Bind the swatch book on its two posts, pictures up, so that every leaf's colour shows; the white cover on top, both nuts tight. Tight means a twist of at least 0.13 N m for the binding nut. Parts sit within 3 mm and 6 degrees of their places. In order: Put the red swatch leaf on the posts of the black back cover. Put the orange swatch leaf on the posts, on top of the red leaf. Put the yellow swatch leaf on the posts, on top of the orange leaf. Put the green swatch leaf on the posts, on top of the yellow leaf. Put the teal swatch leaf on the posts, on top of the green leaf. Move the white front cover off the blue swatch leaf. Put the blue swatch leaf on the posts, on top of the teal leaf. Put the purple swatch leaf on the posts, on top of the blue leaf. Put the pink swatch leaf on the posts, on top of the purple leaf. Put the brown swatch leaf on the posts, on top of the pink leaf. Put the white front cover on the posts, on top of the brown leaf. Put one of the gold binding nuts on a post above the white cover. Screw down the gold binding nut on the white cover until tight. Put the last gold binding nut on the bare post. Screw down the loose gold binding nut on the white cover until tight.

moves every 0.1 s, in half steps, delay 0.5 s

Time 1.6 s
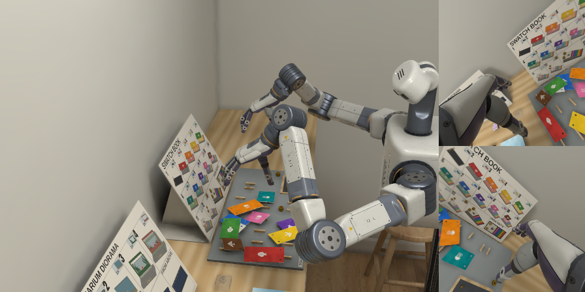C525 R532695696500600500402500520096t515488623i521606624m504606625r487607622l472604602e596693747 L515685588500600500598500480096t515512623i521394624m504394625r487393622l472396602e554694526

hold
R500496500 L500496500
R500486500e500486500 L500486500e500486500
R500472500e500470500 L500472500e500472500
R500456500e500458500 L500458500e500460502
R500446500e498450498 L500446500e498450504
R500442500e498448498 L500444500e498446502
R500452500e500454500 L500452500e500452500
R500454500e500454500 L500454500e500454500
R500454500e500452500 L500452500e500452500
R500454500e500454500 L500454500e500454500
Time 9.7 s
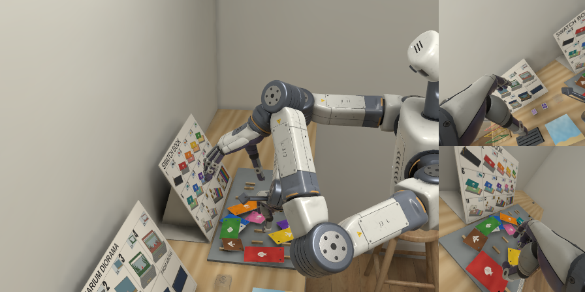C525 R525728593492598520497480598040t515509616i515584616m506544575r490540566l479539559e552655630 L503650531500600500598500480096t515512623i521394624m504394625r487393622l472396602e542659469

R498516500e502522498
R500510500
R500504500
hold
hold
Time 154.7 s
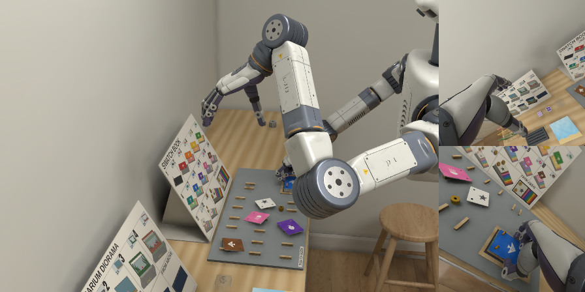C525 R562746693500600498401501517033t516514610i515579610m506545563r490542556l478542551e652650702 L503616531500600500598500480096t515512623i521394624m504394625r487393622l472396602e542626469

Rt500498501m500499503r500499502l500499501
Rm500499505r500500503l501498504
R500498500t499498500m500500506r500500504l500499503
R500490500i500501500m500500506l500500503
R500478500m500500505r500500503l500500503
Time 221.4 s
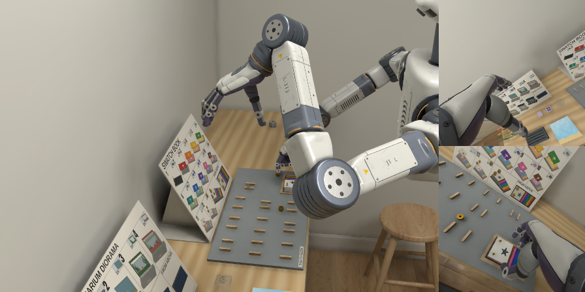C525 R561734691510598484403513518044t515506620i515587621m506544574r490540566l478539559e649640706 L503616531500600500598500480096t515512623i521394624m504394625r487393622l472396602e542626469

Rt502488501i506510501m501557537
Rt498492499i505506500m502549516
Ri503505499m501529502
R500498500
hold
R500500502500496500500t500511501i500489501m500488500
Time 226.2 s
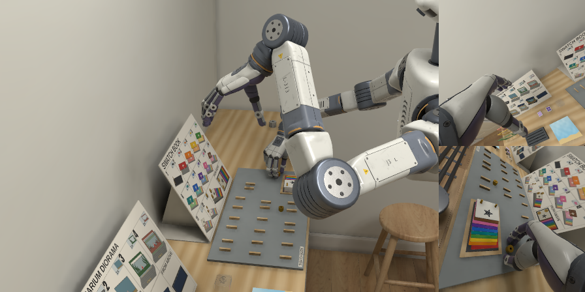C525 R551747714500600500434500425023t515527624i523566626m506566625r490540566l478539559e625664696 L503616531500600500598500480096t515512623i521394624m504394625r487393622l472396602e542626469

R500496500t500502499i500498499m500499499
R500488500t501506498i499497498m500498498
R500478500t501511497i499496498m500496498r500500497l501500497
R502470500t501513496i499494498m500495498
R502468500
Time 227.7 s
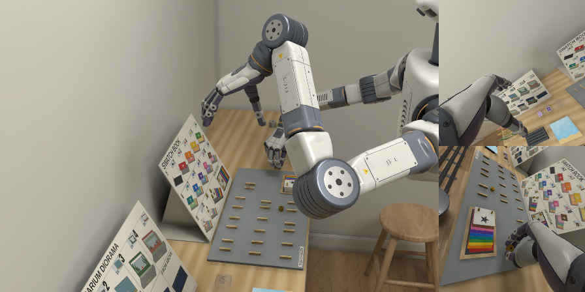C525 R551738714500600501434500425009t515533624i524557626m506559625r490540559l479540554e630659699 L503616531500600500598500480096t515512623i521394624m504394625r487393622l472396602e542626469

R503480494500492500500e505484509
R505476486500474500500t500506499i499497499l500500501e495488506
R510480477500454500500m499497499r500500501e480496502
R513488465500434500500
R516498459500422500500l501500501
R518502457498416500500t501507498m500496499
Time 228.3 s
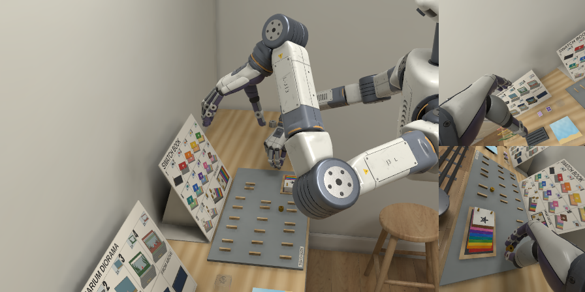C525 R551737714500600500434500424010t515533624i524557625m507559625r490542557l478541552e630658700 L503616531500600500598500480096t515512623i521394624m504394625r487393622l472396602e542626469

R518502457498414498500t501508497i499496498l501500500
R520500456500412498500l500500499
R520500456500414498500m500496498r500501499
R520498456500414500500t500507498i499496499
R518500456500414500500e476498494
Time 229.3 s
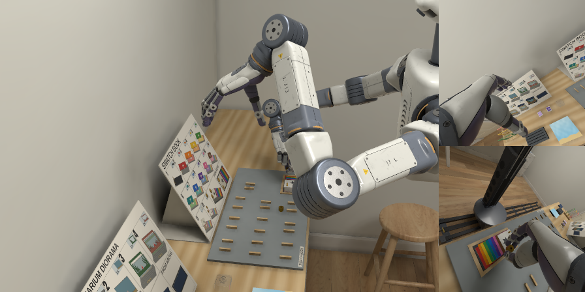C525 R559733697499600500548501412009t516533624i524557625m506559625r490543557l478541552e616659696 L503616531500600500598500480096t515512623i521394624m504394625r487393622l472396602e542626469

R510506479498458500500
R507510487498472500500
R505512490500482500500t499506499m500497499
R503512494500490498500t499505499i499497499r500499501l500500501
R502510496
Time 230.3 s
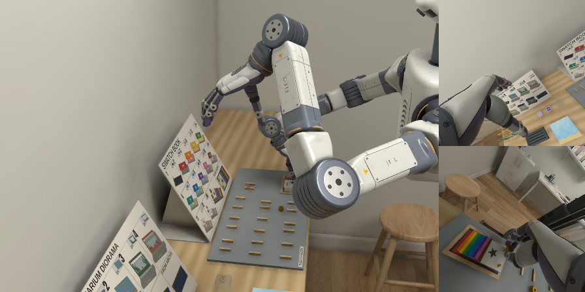C525 R565736684500600499598499480010t515533624i524557626m506559625r490542558l478541553e613660695 L503616531500600500598500480096t515512623i521394624m504394625r487393622l472396602e542626469

hold
hold
R500502500
R500504502
R500506502t500505499l500500501
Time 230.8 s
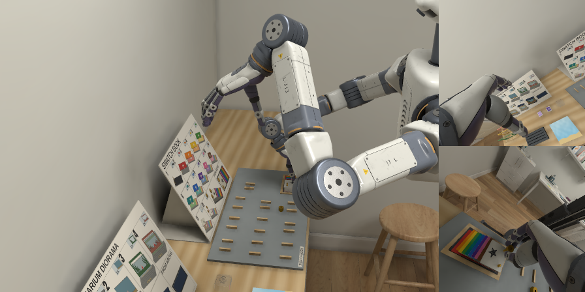C525 R565736684500600499598500480010t515533624i524557626m506559625r490542559l479540554e613660695 L503616531500600500598500480096t515512623i521394624m504394625r487393622l472396602e542626469

R500508502i500498499m500498499r499500501
hold
R500504502
hold
R500502500
hold
R500502498
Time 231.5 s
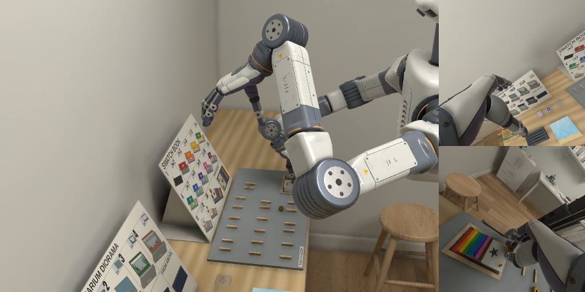C525 R565738684500600499598500480010t515533625i524557625m506559626r490542560l479540555e613661694 L503616531500600500598500480096t515512623i521394624m504394625r487393622l472396602e542626469

R502502500
hold
R502500502
R500500502
R498500502
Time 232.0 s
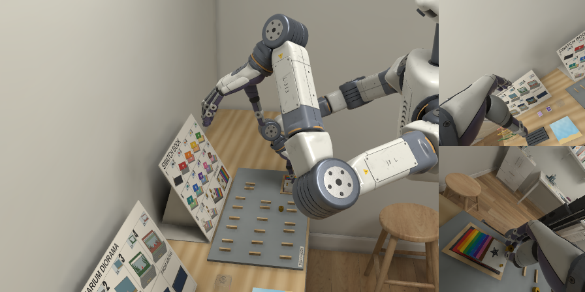C525 R565738684500600499598500480010t515533625i524557625m506559625r490542560l478540555e613661694 L503616531500600500598500480096t515512623i521394624m504394625r487393622l472396602e542626469

R498502500
hold
hold
R502502500
R502504500
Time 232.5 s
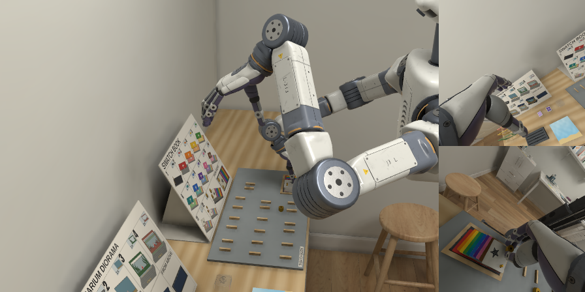C525 R565739684500600499598500480010t515533625i524557625m506559625r490542560l478540555e613661694 L503616531500600500598500480096t515512623i521394624m504394625r487393622l472396602e542626469

hold
hold
hold
Rt500504499
Rt500501500i500499500m500499500
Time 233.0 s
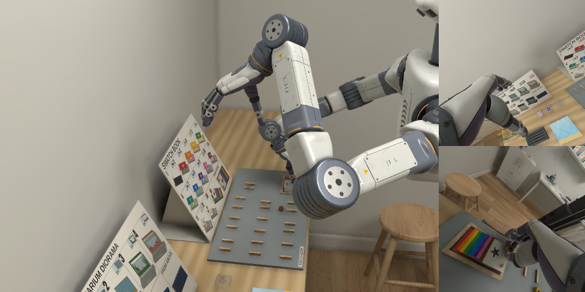C525 R565739684500600499598500480010t515533625i524557625m506559626r490542560l478540555e613661694 L503616531500600500598500480096t515512623i521394624m504394625r487393622l472396602e542626469

Rt500499500i500501500m500501500
Rt500497500i500503500m500503500
Rt500495500i500506500m500506500
Ri500507500m500506500r500500502l500500502
Rt500498500m500503500l501499503
Rl500499504
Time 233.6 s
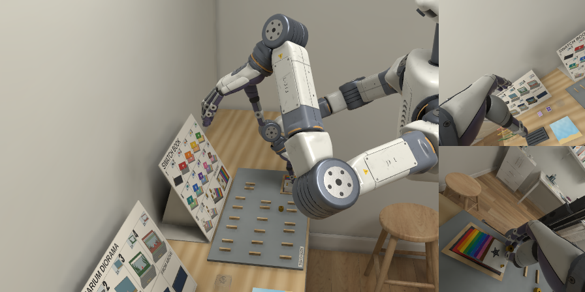C525 R565739684500600499598500480011t515532625i524557625m506560626r490542560l478540555e613661694 L503616531500600500598500480096t515512623i521394624m504394625r487393622l472396602e542626469

Ri499501500r500500502
R498502500500498500500t500501500r500500502l500500502
R498504500
Rr500500502
Rr500499501
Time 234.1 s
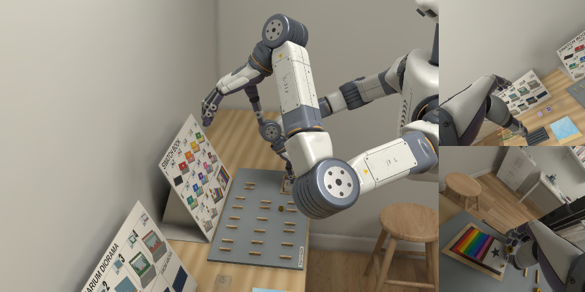C525 R565739684500600499598500480022t515528625i524565625m506566626r490541562l479539557e613661694 L503616531500600500598500480096t515512623i521394624m504394625r487393622l472396602e542626469

hold
Rr500499501
hold
Rt500506500i500495500m500494500
hold
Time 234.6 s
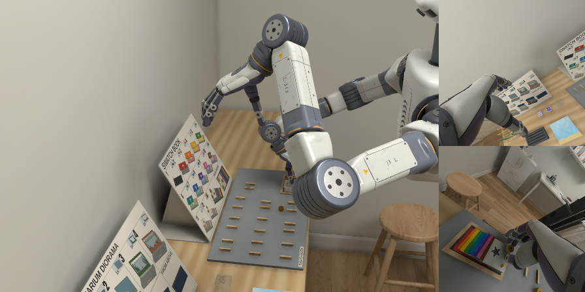C525 R565740684500600499598500481022t515529625i523565625m506566626r490540566l478539560e613662694 L503616531500600500598500480096t515512623i521394624m504394625r487393622l472396602e542626469

Rt500506500i500495500m500494500
Rt500501500i500495500m500498500
Rt501505498i500499499m500497498
R500504500t501508497i500499499m500496498r500500497l501500497
R500504500500522500500
R500504500500566500500t501509497i500498499m500496498r500500497
R502502502500602500500r500500497l501501497
R504502500500616500500i499497499
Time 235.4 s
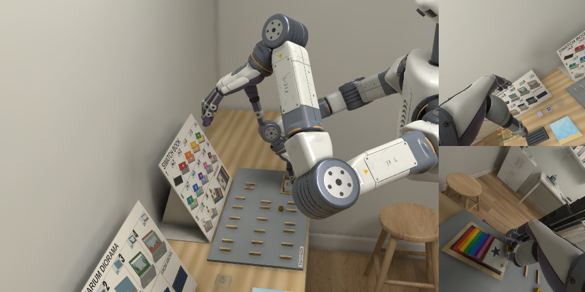C525 R565740684500600499598500481012t515533625i524559626m506561626r490540566l478539560e613662694 L503616531500600500598500480096t515512623i521394624m504394625r487393622l472396602e542626469

R504502498500618500500t500508498m500495498r500500497e562490520
R504502498500618500500t500510497i499497499m500494498r500501497l500500498
R502500498500620500500i499497499l500500498
R502500498500618502500t501511497r500501497l500500498
R502500498500620502500l500501498e592454527
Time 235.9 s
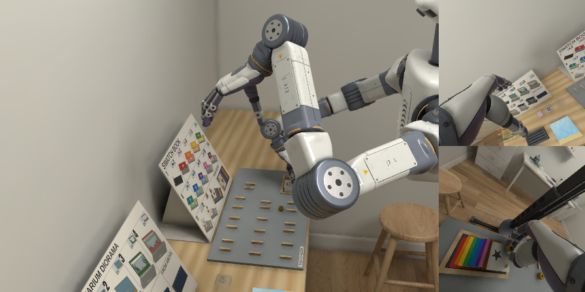C525 R565740684499600500579500438010t515535624i524559625m506560625r490540562l479540555e618663695 L503616531500600500598500480096t515512623i521394624m504394625r487393622l472396602e542626469

R500502498500618502500
R500502498498612502500r500501499
R500500498498598502500
R500502498500588502500e527440517
R498502498502572500500r500501499l500501499
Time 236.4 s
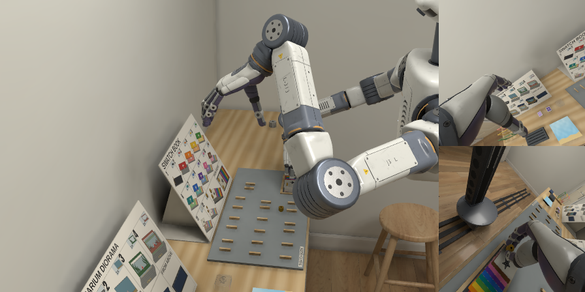C525 R566740684500600501490501400009t515535624i523559624m506560625r490541558l479540552e638656701 L503616531500600500598500480096t515512623i521394624m504394625r487393622l472396602e542626469

R498500500500556502500
R500502500500544502500
R500502498500538500500
R500502496498536500500t500506498i500498499m500496498e516508496
R498502496498538500500
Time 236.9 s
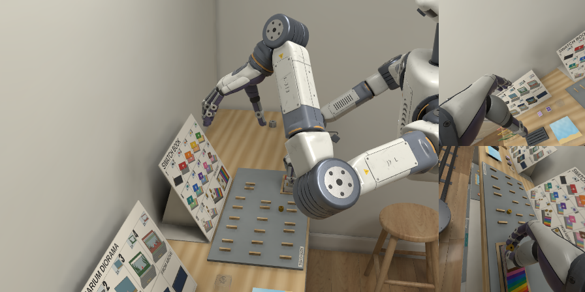C525 R566740684500600501418501442009t515535624i523559625m506560625r490542557l478541551e648642705 L503616531500600500598500480096t515512623i521394624m504394625r487393622l472396602e542626469

R498502496500544500500t500508498i500497500m500495498e540546480
R498502496500558500500t501510497
R498500500500570500500t502511497
R498502502500582500500m500494498
R498502502502598500500i499498499
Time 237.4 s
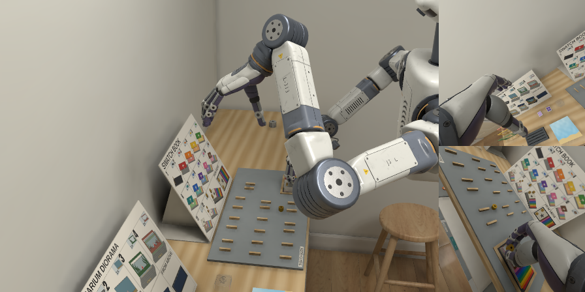C525 R565740683500600500403500475010t515535624i523559624m506560625r490543556l478542550e651641705 L503616531500600500598500480096t515512623i521394624m504394625r487393622l472396602e542626469

R500500502502612500500t503512497
R500500500500620498500
R498500500500620498500e453632377
R496502500500622498500
R496502502500620498500
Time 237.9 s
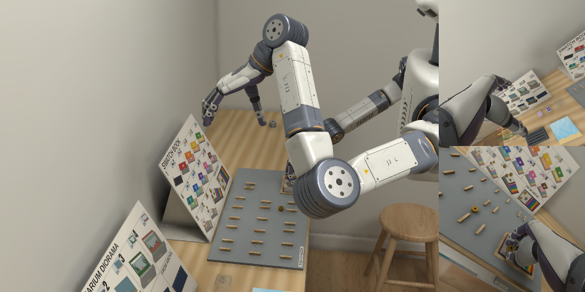C525 R565740683500600500404500529010t514534624i524558625m506560625r490543556l478542550e664663692 L503616531500600500598500480096t515512623i521394624m504394625r487393622l472396602e542626469

R498502502500620498500
R500500502500618498500
R500500500500606498500
R498500502500596498500
R500502500498572496500e414514434
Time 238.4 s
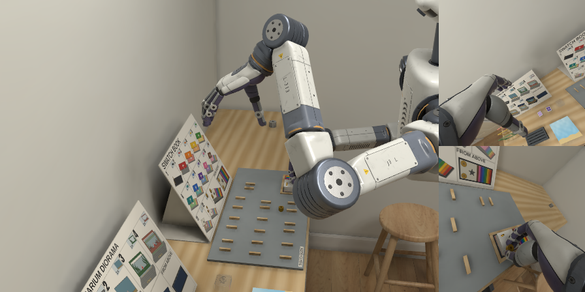C525 R564740683499600500472500596009t515535625i523559625m507559625r490543556l478542550e653694663 L503616531500600500598500480096t515512623i521394624m504394625r487393622l472396602e542626469

R500502500498538498500
R500502500498514498500
Rt501509497i500498499m499496498
Rt502511496i500497499
Rt501509497i500498499
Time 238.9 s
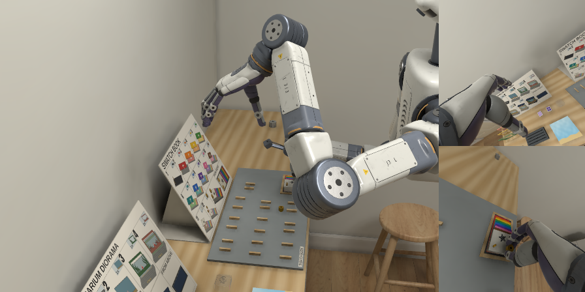C525 R564740684499600501558500582009t515534625i523559625m506559625r490543556l478542550e629702644 L503616531500600500598500480096t515512623i521394624m504394625r487393622l472396602e542626469

Rt500503499i500499500m501499500
Rt500499500i500501500m501501500
Rt500497500i499504500m501503500
Rt500495500i500506500m500505500
Rt500495500i500506500m500506500r500500503l500498504
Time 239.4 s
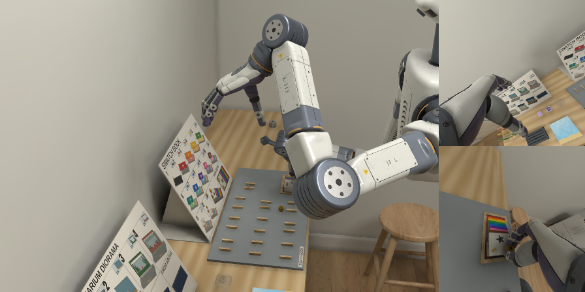C525 R564740684500600500567500575009t515535624i524559625m506559625r490543556l478542550e627703641 L503616531500600500598500480096t515512623i521394624m504394625r487393622l472396602e542626469

Ri500502501m500503500r500499504l500499503
R500500498t500499500r500498507l501498506
R500500498500492500500r500499504l500499502
R500500498500452500500r500500504l501498503
R500498500500410500500r500500502l501499503
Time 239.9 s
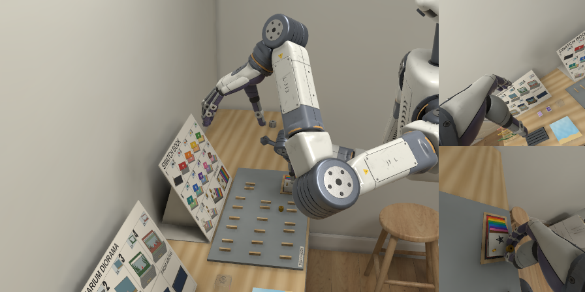C525 R564740684500600500566500575020t515529624i524564625m506564625r490543556l478542551e627703641 L503616531500600500598500480096t515512623i521394624m504394625r487393622l472396602e542626469

R502498498500384500500i500501500
R504498498500376500500r500500502e629464584
R504500498500376500500l500500501
R502500498498376502500r500500502e612422611
R500500496498376502500r500499501
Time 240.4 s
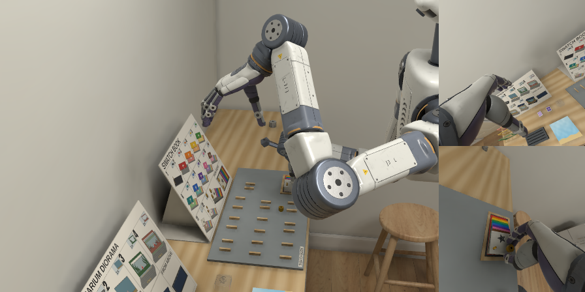C525 R564740684501600500542500591021t515528624i523564626m507565625r490541564l479539557e635702645 L503616531500600500598500480096t515512623i521394624m504394625r487393622l472396602e542626469

R500498498498374502500e572376633
R500498498498376502500
R500498498498380502500
R502500500498400502500
R500498502498422502500
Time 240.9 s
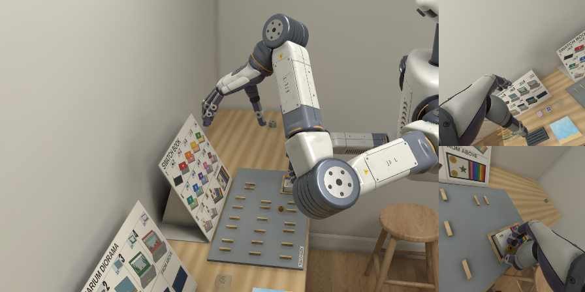C525 R565740683501600501443500582022t515528624i523565626m507565625r490541566l479539559e662688669 L503616531500600500598500480096t515512623i521394624m504394625r487393622l472396602e542626469

R500498500498434502500
R502498502498440502500
R503498506500448500500
R501498510500454500500
R499498506500458500500
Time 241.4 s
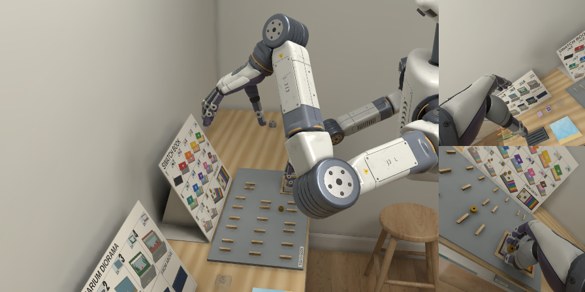C525 R565740682501600501400501505022t515528624i523565626m507565625r490540566l479539559e662655697 L503616531500600500598500480096t515512623i521394624m504394625r487393622l472396602e542626469

R498498502500458500500
R500500498500458500500
R498500498498450502500
R500500500498428500500
R500500500498406500500
